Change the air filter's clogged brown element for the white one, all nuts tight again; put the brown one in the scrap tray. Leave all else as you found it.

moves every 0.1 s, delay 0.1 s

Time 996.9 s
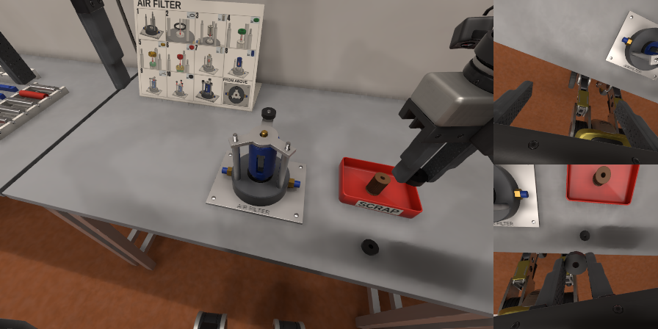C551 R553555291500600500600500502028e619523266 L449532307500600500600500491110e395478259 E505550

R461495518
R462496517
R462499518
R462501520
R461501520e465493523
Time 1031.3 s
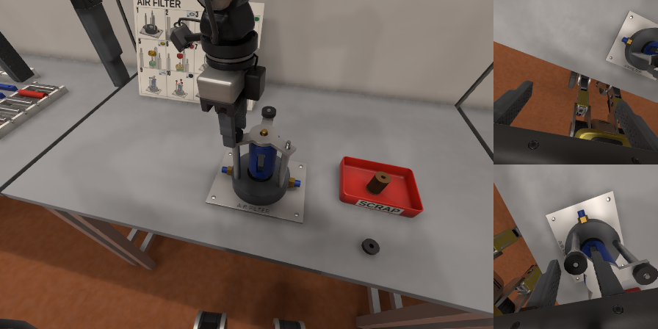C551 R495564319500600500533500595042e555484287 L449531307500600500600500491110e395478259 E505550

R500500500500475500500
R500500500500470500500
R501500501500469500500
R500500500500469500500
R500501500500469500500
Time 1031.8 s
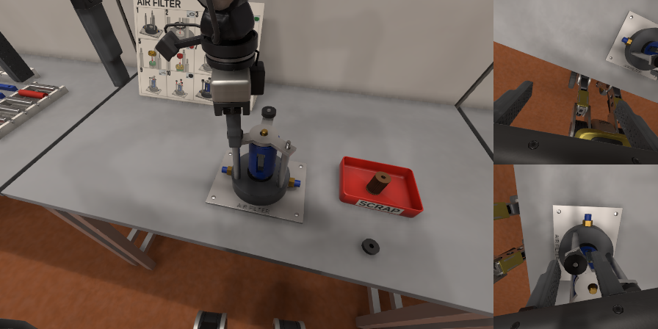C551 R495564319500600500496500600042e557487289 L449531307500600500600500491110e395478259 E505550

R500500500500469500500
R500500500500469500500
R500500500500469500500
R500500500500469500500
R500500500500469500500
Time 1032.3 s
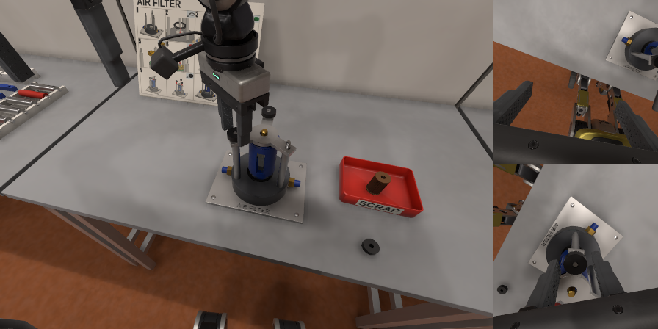C551 R495564319500600500437500578042e559491292 L449531307500600500600500491110e395478259 E505550

R500500500500469500500
R501500500500469500500
R500500500500469500500
R500501500500469500500
R499500499500469500500
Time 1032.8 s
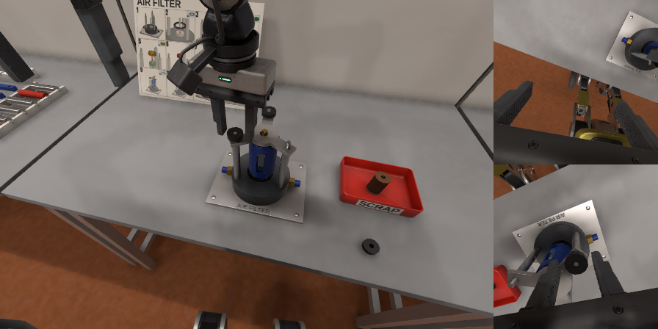C551 R495564319500600500405500530042e562495294 L449531307500600500600500491110e395478259 E505550

R500500499500469500500
R500500500500469500500
R500500500500469500500
R500500500500469500500
R500500500500469500500
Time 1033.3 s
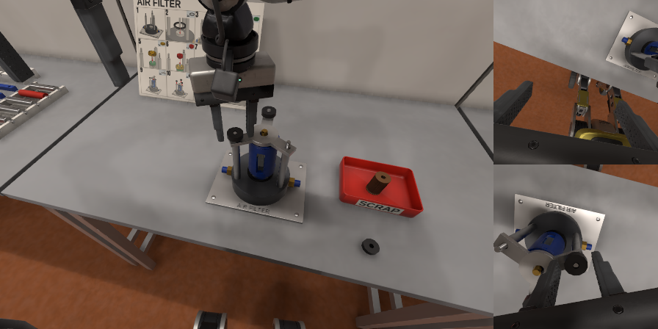C551 R495564319500600500404500473042e563499296 L449531307500600500600500491110e395478259 E505550

R499500500500469500500
R500500500500469500500
R500500500500469500500
R500500500500469500500
R500500501500469500500
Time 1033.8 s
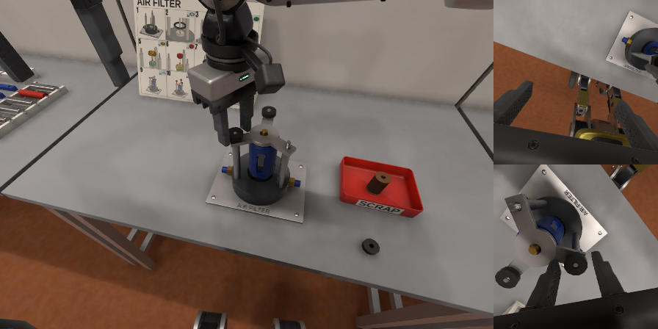C551 R495564319500600500434500425042e564503297 L449531307500600500600500491110e395478259 E505550

R500500500500472500500
R499501500500483500500
hold
R500500500
hold
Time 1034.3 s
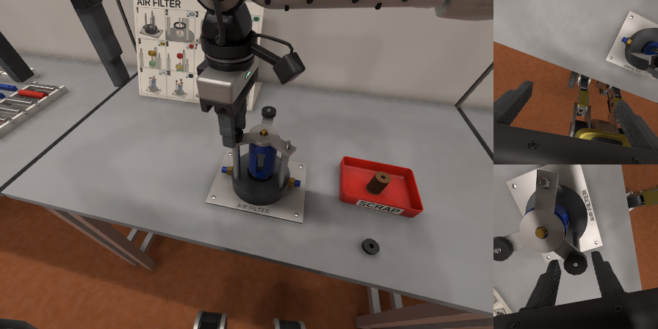C551 R495564319500600500468500405042e564505298 L449531307500600500600500491110e395478259 E505550

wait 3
R500500500500500500496
hold
R500500500500500500496
hold
R500500500500500500496
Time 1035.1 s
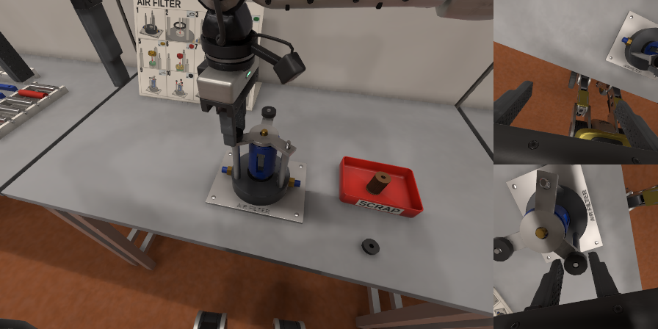C551 R495564319500600500467500405035e564505298 L449531307500600500600500491110e395478259 E505550

hold
R500500500500500500496
hold
R500500500500500500496
hold
hold
hold
hold
R500500500500500500506
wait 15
R500500500500504500500
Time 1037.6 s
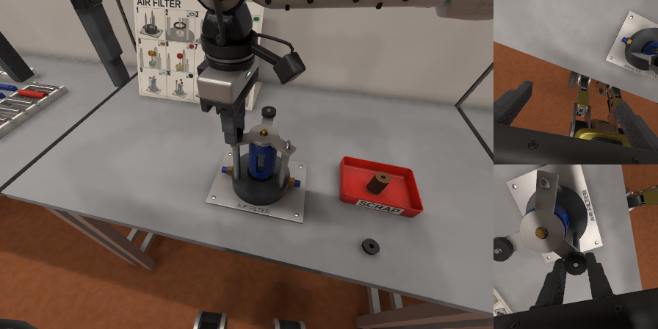C551 R495564319500600500467500405027e564505298 L449531307500600500600500491110e395478259 E505550

R500500500500518500500
R500500500500533500500
R500500500500539500500
R500500500500540500500
R500500500500540500500
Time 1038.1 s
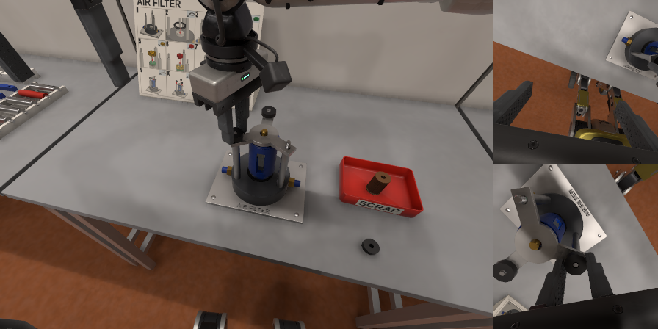C551 R495564319500600500433500426027e563503297 L449531307500600500600500491110e395478259 E505550

R500500500500540500500
R500500500500540500500
R500500500500540500500
R500500500500540500500
R500500500501540500500
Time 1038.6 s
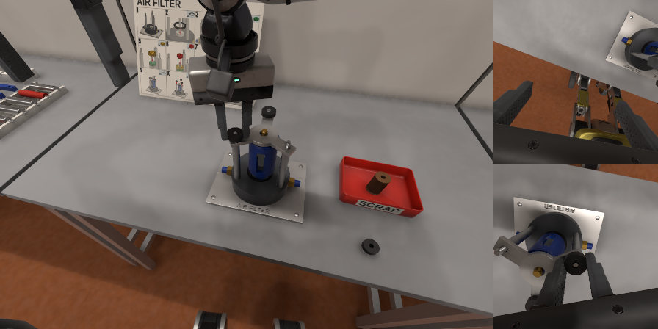C551 R495564319500600500400500491027e563500296 L449531307500600500600500491110e395478259 E505550

R500500500500541500500
R500500500500541500500
R500500500500540500500
R500500500500540500500
R500500500500540500500
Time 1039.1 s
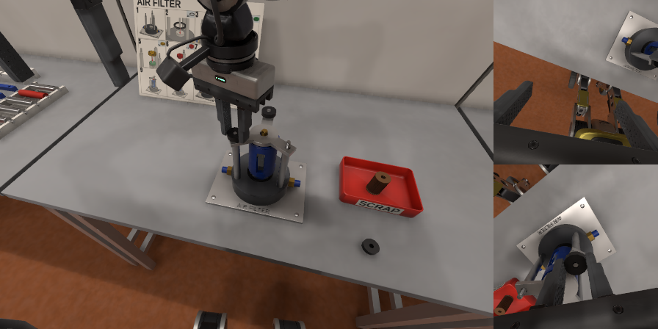C551 R495564319500600500421500562027e561496294 L449531307500600500600500491110e395478259 E505550

R500500500500540500500
R500500500500540500500
R500500500500539500500
R500500500500537500500
R500500500500536500500
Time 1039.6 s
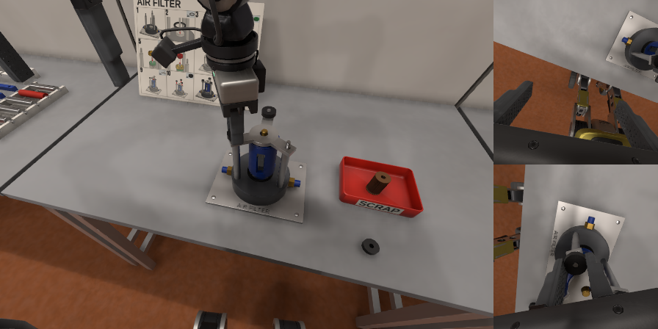C551 R495564319500600500483500599027e559491292 L449531307500600500600500491110e395478259 E505550

R500500499500534500500
R500500499500525500500
R500500500500512500500
hold
hold
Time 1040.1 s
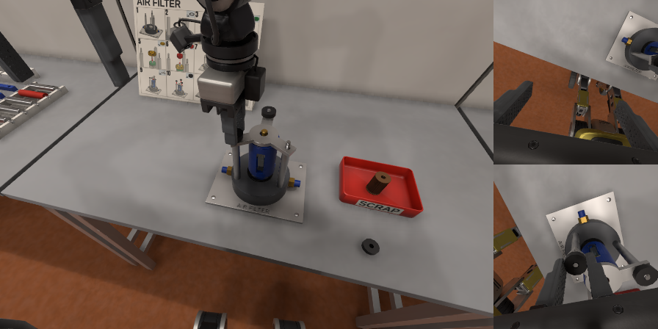C551 R495564319500600500533500595027e555484287 L449531307500600500600500491110e395478259 E505550

R500500500500500500515
hold
hold
hold
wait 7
R500500500500497500500
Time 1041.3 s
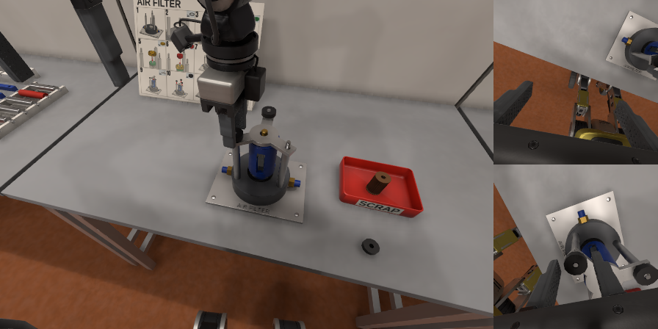C551 R495564319500600500533500594042e555484287 L449531307500600500600500491110e395478259 E505550

R500500500500486500500
R500500500500475500500
R500500500500470500500
R500500500500469500500
R500500500500468500500
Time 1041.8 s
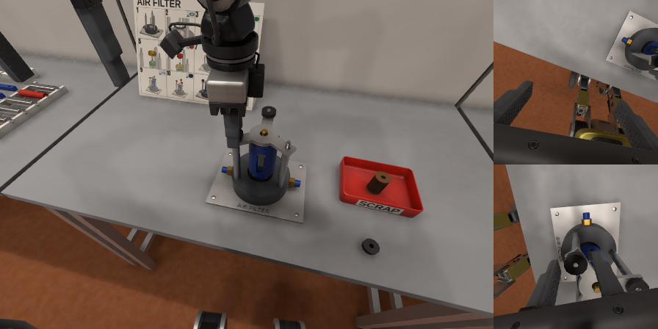C551 R495564319500600500502500600042e556486289 L449531307500600500600500491110e395478259 E505550

R500500500500469500500
R500500500500469500500
R500500500500469500500
R500500500500469500500
R499500500500469500500
